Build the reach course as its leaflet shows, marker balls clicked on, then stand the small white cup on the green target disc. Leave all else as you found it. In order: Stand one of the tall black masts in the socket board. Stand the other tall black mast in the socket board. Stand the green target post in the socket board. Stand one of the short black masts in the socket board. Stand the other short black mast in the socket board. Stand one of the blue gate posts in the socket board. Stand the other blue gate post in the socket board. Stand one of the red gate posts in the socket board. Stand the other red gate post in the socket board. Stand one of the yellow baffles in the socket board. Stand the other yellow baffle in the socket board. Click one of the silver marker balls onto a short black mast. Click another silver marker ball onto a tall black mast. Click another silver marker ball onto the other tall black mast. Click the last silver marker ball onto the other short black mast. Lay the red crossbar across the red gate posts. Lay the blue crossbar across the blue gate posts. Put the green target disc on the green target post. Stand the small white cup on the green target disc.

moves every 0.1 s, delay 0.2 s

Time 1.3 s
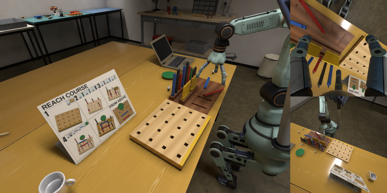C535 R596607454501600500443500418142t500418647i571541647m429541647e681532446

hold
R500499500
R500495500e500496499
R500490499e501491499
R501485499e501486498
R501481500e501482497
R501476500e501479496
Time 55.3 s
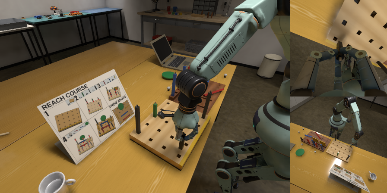C535 R536625355503600501559497580009t500491644i513505645m487505645e595504383

hold
Rt500507496i479495488m521495488
hold
hold
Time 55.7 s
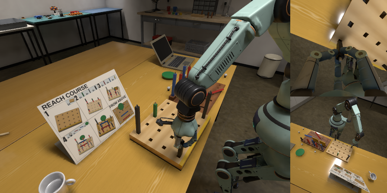C535 R535629352503600501559498580009t500491644i513505645m487505645e592508380

R500501500
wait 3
R500501500
R499503501501501501500
R498504501
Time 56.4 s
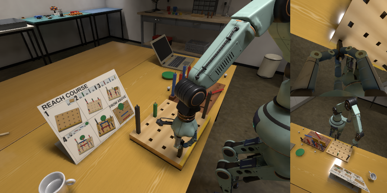C535 R535629352503600500559498580009t500491643i513505645m487505645e592508380

R499505500
R500506500500500501500
R500506500
R500505500i478495487
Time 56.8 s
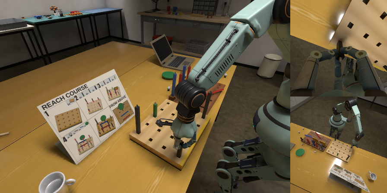C535 R535631352502600501560498580009t500491643i513505645m487505645e592509379

R500505500
R500506500t500506497
R500506500i479495488
R500505500
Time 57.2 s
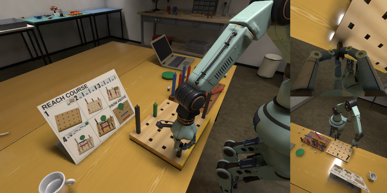C535 R535633352501600501560498580009t500491643i513505645m487505645e591510379

R500505500
R500506500
R500506500
R500505500
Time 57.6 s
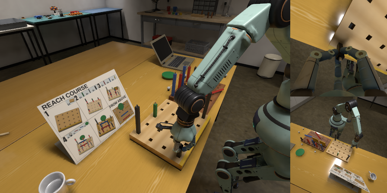C535 R535636352501600501560498580009t500491644i513505645m487505645e590511379

R501505500i478495487
R500506500
R500506500
R500504500m521495488
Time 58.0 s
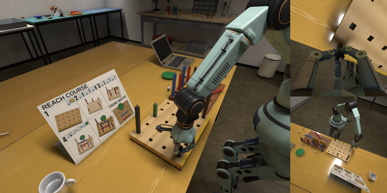C535 R535638352501600501560498580009t500491644i513505645m487505645e589513378

Ri479495488
R500500500
hold
Ri478495488
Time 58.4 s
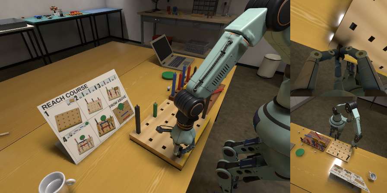C535 R535639352501600501560498580009t500491643i513505645m487506645e589513378

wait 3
Rt500503499i489497495m511497495
Rt500499500i499500500m501500500
Rt500498500i502501500m498501500
Rt500496500i503502500m497502500
Rt500490501i506505500m494505500
Rt500489502i507506501m493506501
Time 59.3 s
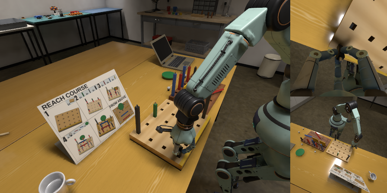C535 R535639352501600501560498580014t500489644i516506645m485507645e589513378

Rt500491502i504504501m495504501
hold
R500494500t500497501
R500484500
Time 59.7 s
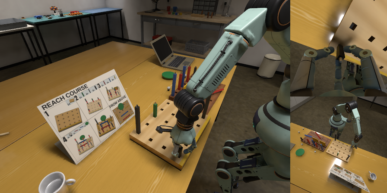C535 R535639352501600501560498580031t500477646i521512646m479512646e589513378

R502475505
R506468515
R510469527
R514478540
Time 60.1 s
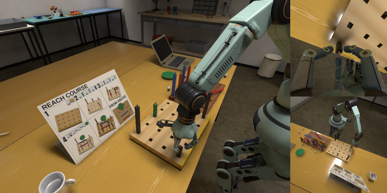C535 R536629355500600501560499580032t500476646i521512646m479512646e593506381

R516486547
R517490549
R517492549
R518493550
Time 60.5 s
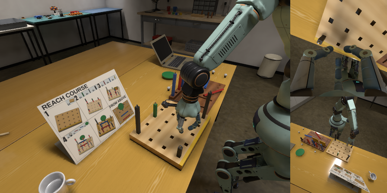C535 R543621375500600501560499580032t500476646i521512646m479512646e601497392

R518494550
R517494551
R517495550
R517495549
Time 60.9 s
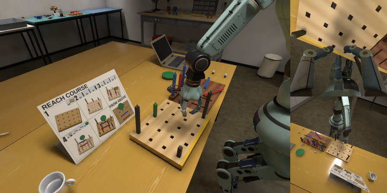C535 R549619394501600500560499580032t500476646i521512646m479512646e607492400

R518495551
R518496550
R518496550
R518497550
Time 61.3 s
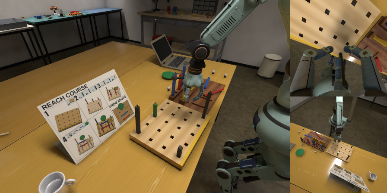C535 R558616419500600500560500580032t500476646i521512646m479512646e615488411

R517497550
R517497551
R518497550
R518497551501499500500
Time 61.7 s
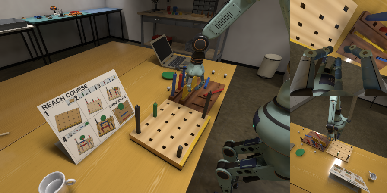C535 R564615439500600500560500580032t500476646i521512646m479512646e618488417

R518497550
R518498550
R517498551
R517498550
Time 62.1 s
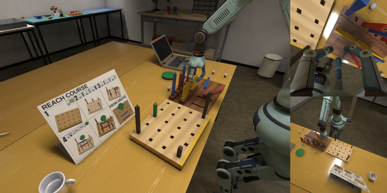C535 R572614461500600500560500580032t500476646i521512646m479512646e621488424

R518498550
R518499549
R518500549
R518501549
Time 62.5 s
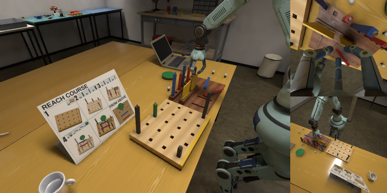C535 R580613483500600500560500580032t500476646i521512646m479512646e623492433

R517502550
R518502551
R518503549
R518504550
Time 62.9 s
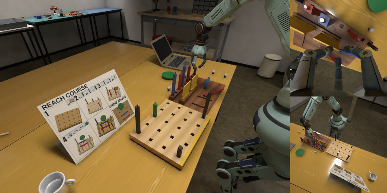C535 R588613508500600500560500580032t500476646i521512646m479512646e624500448

R517507549
R517510549
R516515546
R515521541
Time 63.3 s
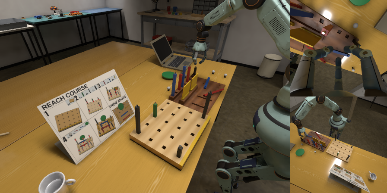C535 R595616528500600500560500580032t500476646i521512646m479512646e626508458

R511525531
R505525516
R501519505501499500500
R500508500
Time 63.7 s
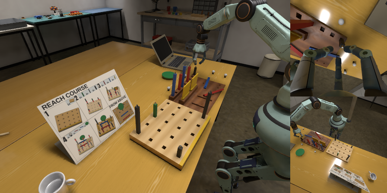C535 R600625544500600499560500580032t500476646i521512646m479512646e628522470

hold
R500500500
hold
hold
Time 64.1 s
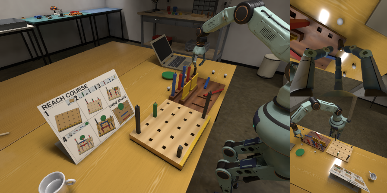C535 R600629544500600500559500581032t500476646i521512646m479512646e627526472

hold
R500505500
R500512501499501500500
R500518501
R500520501
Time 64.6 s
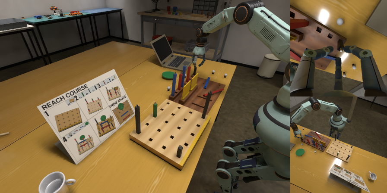C535 R600630544500600500559500581032t500476646i521512646m479512646e627526472

R499517500
R500513500
R500507500
hold
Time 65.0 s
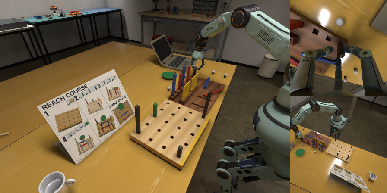C535 R600639544500600499560501580032t500476646i521512646m479512646e627532474

hold
hold
Rt500511500i490495500m510495500
hold
Ri492496500m508496500
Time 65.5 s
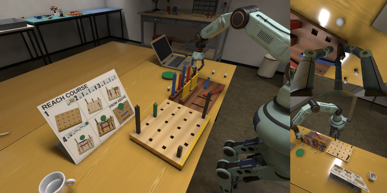C535 R600639544500600499560500580032t500476646i521512646m479512646e626532474

Rt500504498i494497497m506497497
Rt500507496i488494493m512494493
Rt500511493i481490488m519490488
Rt500511494i481491488m519491488
